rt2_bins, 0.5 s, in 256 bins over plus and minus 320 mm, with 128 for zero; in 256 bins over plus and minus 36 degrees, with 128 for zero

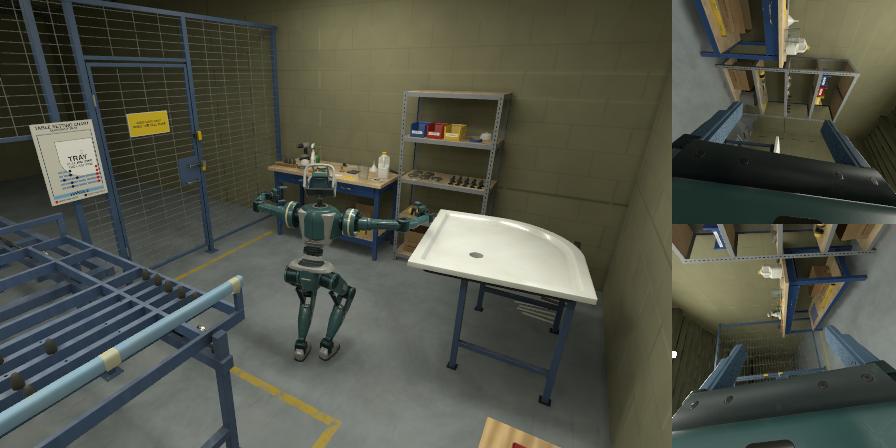R 590 -551 174, 85 51 -9, 1 -20 -98, 110. L 589 549 179, 86 -51 -9, -1 -20 98, 110. Base. Camera -2147 -897 1141, 87 32 -37, 34 -94 0

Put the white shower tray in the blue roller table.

0 128 128 128 128 128 128 0 128 128 128 128 128 128 0 164 154 68
